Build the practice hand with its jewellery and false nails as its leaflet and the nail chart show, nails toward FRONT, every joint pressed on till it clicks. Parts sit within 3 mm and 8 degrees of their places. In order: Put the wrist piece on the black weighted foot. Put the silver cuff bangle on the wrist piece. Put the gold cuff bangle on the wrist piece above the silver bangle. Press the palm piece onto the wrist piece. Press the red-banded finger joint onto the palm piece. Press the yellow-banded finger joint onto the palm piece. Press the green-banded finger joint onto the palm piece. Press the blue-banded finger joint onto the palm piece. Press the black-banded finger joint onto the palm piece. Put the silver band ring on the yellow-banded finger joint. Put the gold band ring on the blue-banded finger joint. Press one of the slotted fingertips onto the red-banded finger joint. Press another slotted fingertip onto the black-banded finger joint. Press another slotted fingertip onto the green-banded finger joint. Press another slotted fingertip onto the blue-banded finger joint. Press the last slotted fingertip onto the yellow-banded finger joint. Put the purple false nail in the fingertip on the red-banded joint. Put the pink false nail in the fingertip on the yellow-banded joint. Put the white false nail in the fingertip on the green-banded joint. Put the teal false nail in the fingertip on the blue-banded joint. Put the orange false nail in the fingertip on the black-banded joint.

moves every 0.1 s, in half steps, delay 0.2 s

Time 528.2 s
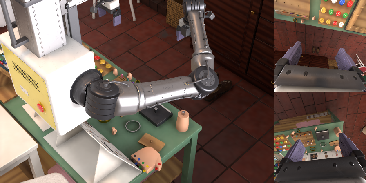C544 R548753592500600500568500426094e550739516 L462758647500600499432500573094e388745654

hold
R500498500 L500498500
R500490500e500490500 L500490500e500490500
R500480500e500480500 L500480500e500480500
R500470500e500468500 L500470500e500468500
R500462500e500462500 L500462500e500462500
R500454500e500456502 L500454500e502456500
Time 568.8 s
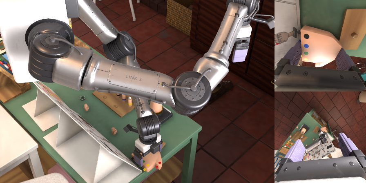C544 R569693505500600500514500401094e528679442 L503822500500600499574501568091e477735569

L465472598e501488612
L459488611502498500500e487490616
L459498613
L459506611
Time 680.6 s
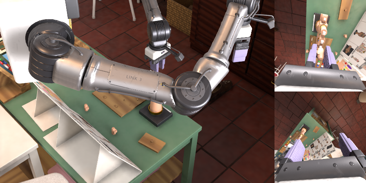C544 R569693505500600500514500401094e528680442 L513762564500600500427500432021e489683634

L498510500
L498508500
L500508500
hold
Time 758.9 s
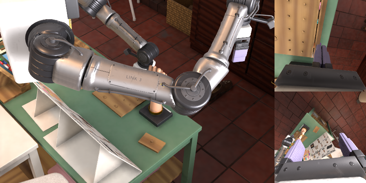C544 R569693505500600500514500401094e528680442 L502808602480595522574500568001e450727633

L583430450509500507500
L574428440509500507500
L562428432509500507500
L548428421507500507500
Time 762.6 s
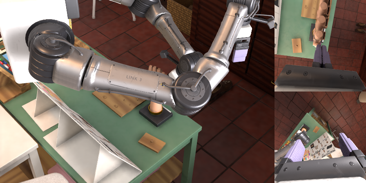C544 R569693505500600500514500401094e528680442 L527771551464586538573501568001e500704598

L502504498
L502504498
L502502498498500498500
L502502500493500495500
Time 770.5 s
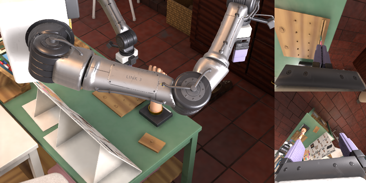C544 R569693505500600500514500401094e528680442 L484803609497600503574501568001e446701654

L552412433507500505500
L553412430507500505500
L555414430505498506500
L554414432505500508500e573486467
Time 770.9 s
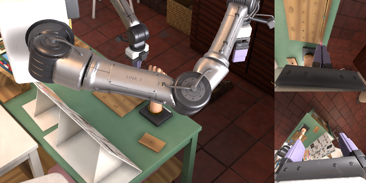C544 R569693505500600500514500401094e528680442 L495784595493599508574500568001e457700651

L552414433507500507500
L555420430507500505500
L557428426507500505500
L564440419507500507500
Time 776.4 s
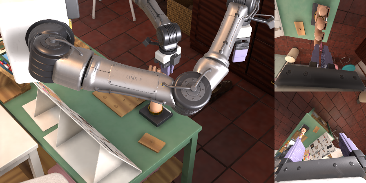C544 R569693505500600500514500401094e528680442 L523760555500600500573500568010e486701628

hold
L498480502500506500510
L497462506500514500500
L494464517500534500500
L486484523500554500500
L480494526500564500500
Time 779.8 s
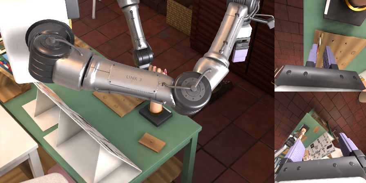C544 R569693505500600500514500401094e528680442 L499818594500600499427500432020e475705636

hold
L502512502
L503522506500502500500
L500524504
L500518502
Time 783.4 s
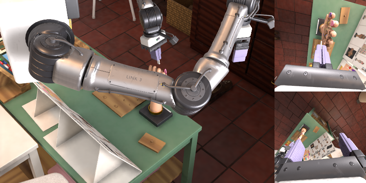C544 R569693505500600500514500401094e528680442 L514755570516597483427501432001e480675645

L495516494498500500500
hold
hold
hold
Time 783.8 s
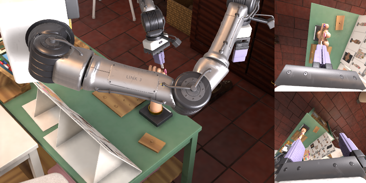C544 R569693505500600500514500401094e528680442 L516757566518597481427501432001e481678644

hold
L498498498500498502500
L496498498502496502500
L496500498
L496504498
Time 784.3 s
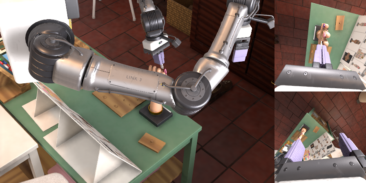C544 R569693505500600500514500401094e528680442 L515756566518597482428500431001e481678643

L498504498
L500504498
L500504500
L500504500
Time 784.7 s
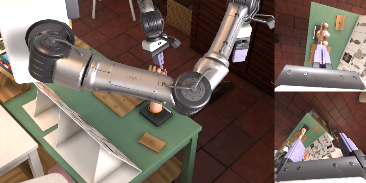C544 R569693505500600500514500401094e528680442 L515757566518597482428501430001e481678643

L500504500
hold
hold
L498502500
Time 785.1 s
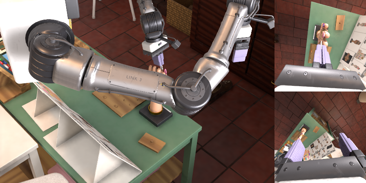C544 R569693505500600500514500401094e528680442 L515758566518597482428501430001e481679643

L496502500
L494500503
L496502500505500506500
L500502500509502509500
L502504498513502513500
L502506498518502516500
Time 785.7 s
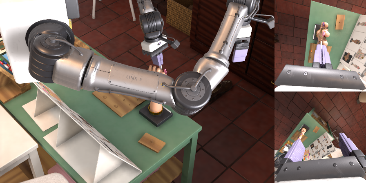C544 R569693505500600500514500401094e528680442 L514758566516597484428501430001e483678642

L504508496518502516500
L498500500493500495500
hold
hold
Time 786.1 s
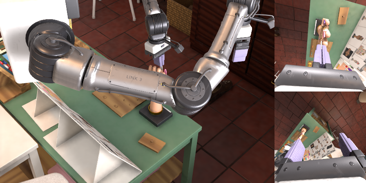C544 R570693505500600500514500401094e528680442 L516758565507600494427501432001e486677639

hold
hold
hold
hold
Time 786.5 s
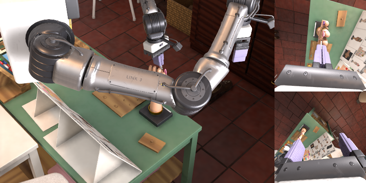C544 R570693505500600500514500401094e528680442 L515758566512599488428501431001e485677641

hold
hold
L498500500498498498500
L500502500502498502500
L502502498509502507500
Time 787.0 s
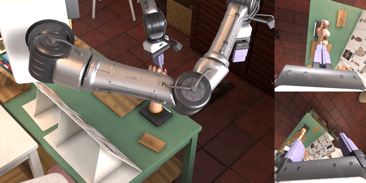C544 R569693505500600500514500401094e528680442 L515758566512599488428501431001e484677641

L506502495513504513500
L504502496516502515500
L504502498513502513500
L504502498511502509500
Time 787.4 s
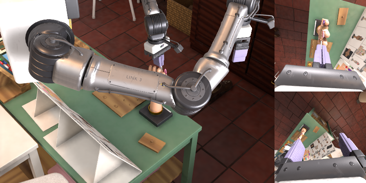C544 R569693505500600500514500401094e528680442 L515758565506600494427500432001e489676636

hold
hold
hold
hold
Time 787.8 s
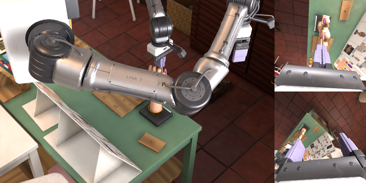C544 R569693505500600500514500401094e528680442 L515758565501600500426501432001e491676633

L500502500
L500506500
L500506500
L500506500
hold
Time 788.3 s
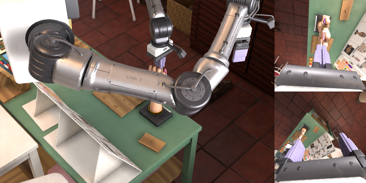C544 R569693505500600500514500401094e528680442 L515759565501600500426501432001e491676633

hold
L500500500
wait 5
L498500498
L496500498
hold
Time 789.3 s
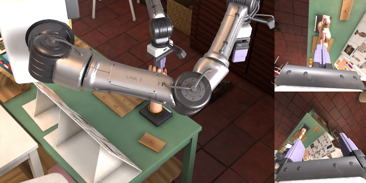C544 R569693505500600500514500401094e528680442 L515759565501600500426501432001e491676633

L498500500500500500514
L500500500500500500509
hold
hold
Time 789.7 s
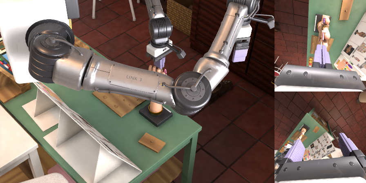C544 R569693505500600500514500401094e528680442 L515759565501600500426501432001e491676633

hold
hold
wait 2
L498480500
L496464504500500500510
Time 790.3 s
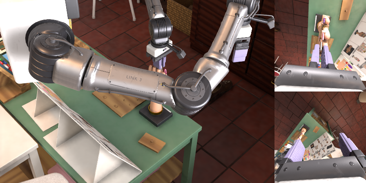C544 R569693505500600500514500401094e528680442 L515759565501600500426501432010e491676633

L486472521
L474498539
L460524558
L451544571500498500500
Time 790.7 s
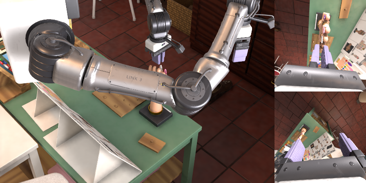C544 R569693505500600500514500401094e528680442 L512755569501600500426501432010e488673638

L449564573
L451578569
L452584565
L456584563
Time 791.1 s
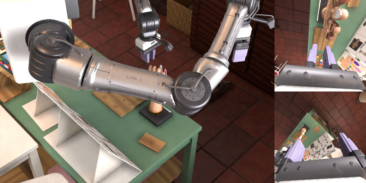C544 R569693505500600500514500401094e528680442 L502767584501600500427501432020e475678648

L456586563
L456588563
L456588563
L456586565
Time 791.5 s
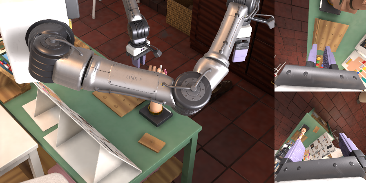C544 R569693505500600500514500401094e528680442 L492786597501600500427501432020e466686652

L456586565500498500500
L456584563
L461580556
L469570547500500500500
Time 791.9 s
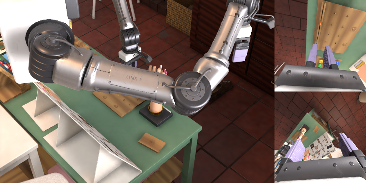C544 R569693505500600500514500401094e528680442 L482804610501600500427501431020e459693653

L483554528
L493538511
L500520500
hold
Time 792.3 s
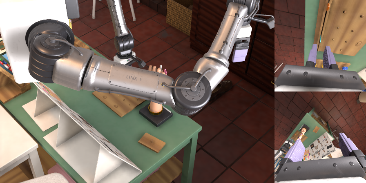C544 R569693505500600500514500401094e528680442 L478816617500600500427500431020e458699651

hold
hold
L504512500500502500500
L508524499500504500500
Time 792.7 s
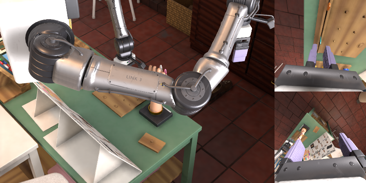C544 R569693505500600500514500401094e528680442 L478817617501600500427501431020e458699650

L506528499
L502522500
L498512500
hold
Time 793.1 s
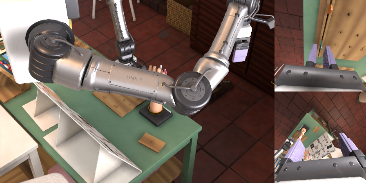C544 R569693505500600500514500401094e528680442 L479822617500600500426501433020e460703648

hold
L500500502500500500480
hold
hold
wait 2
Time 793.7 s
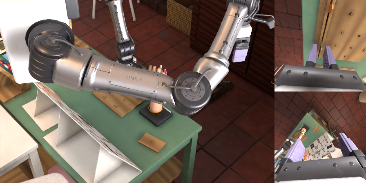C544 R569693505500600500514500401094e528680442 L479823617500600500426500433020e460703647

hold
hold
hold
hold
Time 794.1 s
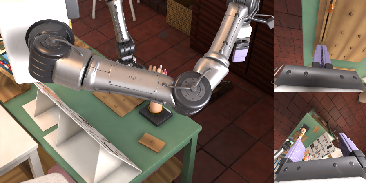C544 R569693505500600500514500401094e528680442 L479823617500600500426500433001e460703647

hold
L500488500
L502474498
L507460491
L512450481498500498500
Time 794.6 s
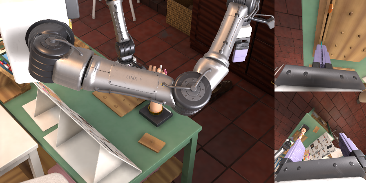C544 R569693505500600500514500401094e528680442 L479821617500600500426501433001e460701649

L523434466496500496500
L532422455493500495500
L539412448493500495500
L541410444493500495500
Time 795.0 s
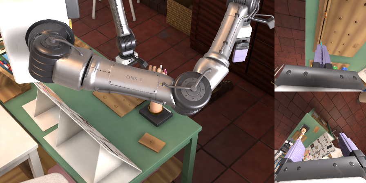C544 R569693505500600500514500401094e528680442 L483809612502600498426501433001e459694652

L543410444493500495500
L544410441491498495500
L544408441491498495500
L542408440493500493500
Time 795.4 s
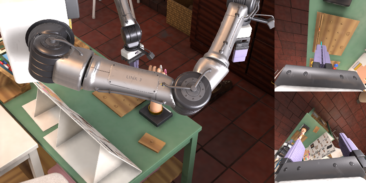C544 R569693505500600500514500401094e528680442 L491790600507600494426501432001e462686654

L542410440493500493500
L544412439493500495500
L546414439491500495500
L546422437491500493500
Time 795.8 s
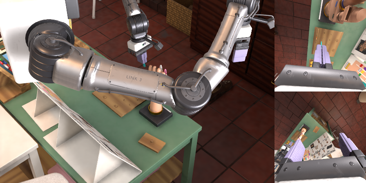C544 R569693505500600500514500401094e528680442 L501770588512599488427501432001e467679653

L544442437493498493500
L538466442493498493500
L520494462
L502514484
